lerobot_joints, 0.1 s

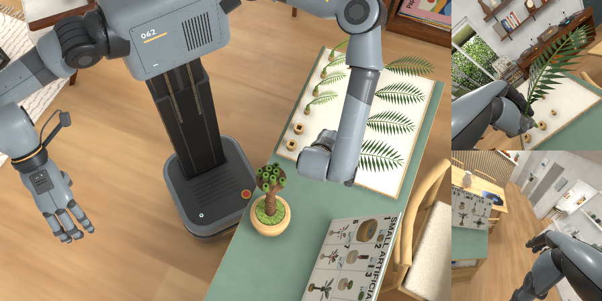R joints -7 73 41 120 -101 92 -163, 423 -360 556, 0 0 -100, 100 0 0, 96, tips 17 -13 122, 29 106 123, 6 107 125, -18 107 121. L joints 89 51 -114 83 -82 96 -8, 466 265 275, -6 10 -99, 62 -78 -11, 1, tips 17 -38 123, 24 -55 125, 6 -56 124, -14 -43 56. Torso joints 936. Base. Camera 867 -142 1417, -43 12 -89, 42 90 -8
{"right_j1.pos": -7.3, "right_j2.pos": 73.1, "right_j3.pos": 41.5, "right_j4.pos": 120.0, "right_j5.pos": -101.0, "right_j6.pos": 92.5, "right_j7.pos": -163.4, "right_grip.pos": 100, "right_thumb_x.pos": 16.9, "right_thumb_y.pos": -12.6, "right_thumb_z.pos": 122.0, "right_index_x.pos": 29.1, "right_index_y.pos": 106.0, "right_index_z.pos": 123.5, "right_middle_x.pos": 5.6, "right_middle_y.pos": 106.9, "right_middle_z.pos": 124.6, "right_ring_x.pos": -18.0, "right_ring_y.pos": 106.8, "right_ring_z.pos": 121.1, "left_j1.pos": 88.7, "left_j2.pos": 51.3, "left_j3.pos": -114.5, "left_j4.pos": 82.8, "left_j5.pos": -81.7, "left_j6.pos": 95.6, "left_j7.pos": -7.9, "left_grip.pos": 1, "left_thumb_x.pos": 16.9, "left_thumb_y.pos": -38.0, "left_thumb_z.pos": 123.4, "left_index_x.pos": 24.2, "left_index_y.pos": -55.1, "left_index_z.pos": 124.9, "left_middle_x.pos": 5.6, "left_middle_y.pos": -56.3, "left_middle_z.pos": 124.4, "left_ring_x.pos": -13.6, "left_ring_y.pos": -42.9, "left_ring_z.pos": 56.2, "t1.pos": 935.8, "forward.pos": 0.0, "left.pos": 0.0, "turn_left.pos": 0.0}

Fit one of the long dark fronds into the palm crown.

{"right_j1.pos": -7.3, "right_j2.pos": 73.1, "right_j3.pos": 41.5, "right_j4.pos": 120.0, "right_j5.pos": -100.9, "right_j6.pos": 92.5, "right_j7.pos": -163.4, "right_grip.pos": 100, "right_thumb_x.pos": 16.8, "right_thumb_y.pos": -12.6, "right_thumb_z.pos": 122.0, "right_index_x.pos": 29.1, "right_index_y.pos": 105.9, "right_index_z.pos": 123.5, "right_middle_x.pos": 5.6, "right_middle_y.pos": 106.9, "right_middle_z.pos": 124.6, "right_ring_x.pos": -18.0, "right_ring_y.pos": 106.8, "right_ring_z.pos": 121.1, "left_j1.pos": 92.7, "left_j2.pos": 48.7, "left_j3.pos": -111.4, "left_j4.pos": 81.9, "left_j5.pos": -78.3, "left_j6.pos": 101.0, "left_j7.pos": -7.2, "left_grip.pos": 0, "left_thumb_x.pos": 19.7, "left_thumb_y.pos": -55.2, "left_thumb_z.pos": 116.9, "left_index_x.pos": 23.2, "left_index_y.pos": -45.7, "left_index_z.pos": 121.3, "left_middle_x.pos": 5.6, "left_middle_y.pos": -47.5, "left_middle_z.pos": 120.4, "left_ring_x.pos": -13.4, "left_ring_y.pos": -42.7, "left_ring_z.pos": 56.3, "t1.pos": 935.8, "forward.pos": 0.0, "left.pos": 0.0, "turn_left.pos": 0.0}
